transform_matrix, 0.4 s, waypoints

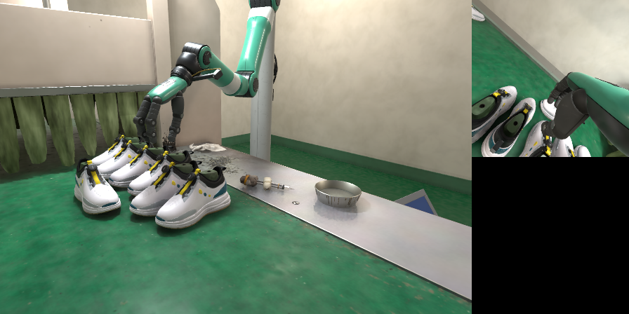R 754 -270 179, 10 -12 -99, 84 -52 15, 49, tips 22 23 153, 30 92 155, 6 93 155. Camera 1501 1 353, -95 -8 -29, -9 100 0
matrix: 0.531 0.841 0.105 0.754 0.846 -0.520 -0.117 -0.270 -0.044 0.151 -0.988 0.179; gripper: 0.049; thumb: 0.022 0.023 0.153; index: 0.030 0.092 0.155; middle: 0.006 0.093 0.155

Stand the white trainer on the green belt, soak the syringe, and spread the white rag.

matrix: 0.420 0.906 0.058 0.734 0.906 -0.414 -0.092 -0.174 -0.059 0.091 -0.994 0.175; middle: 0.006 0.093 0.154
